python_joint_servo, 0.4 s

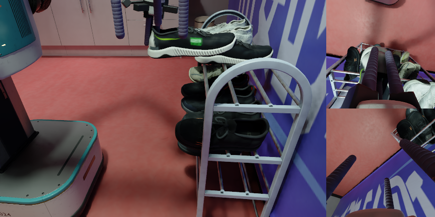R joints 158 5 5 88 16 -82 29, 620 -240 853, 0 0 -100, 0 100 0, 116. L joints 145 10 30 98 -2 -75 81, 555 91 730, -15 0 -99, -42 91 6, 22. Torso joints 417. Camera 689 -682 955, -11 83 -54, 99 11 -3
right.servo_j([2.750, 0.091, 0.092, 1.544, 0.285, -1.438, 0.509])
right.gripper.move(0.116)
left.servo_j([2.529, 0.170, 0.520, 1.713, -0.032, -1.317, 1.405])
left.gripper.move(0.022)
torso.move(0.417)

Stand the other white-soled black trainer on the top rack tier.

left.servo_j([2.475, 0.137, 0.509, 1.603, -0.013, -1.360, 1.396])
left.gripper.move(0.000)
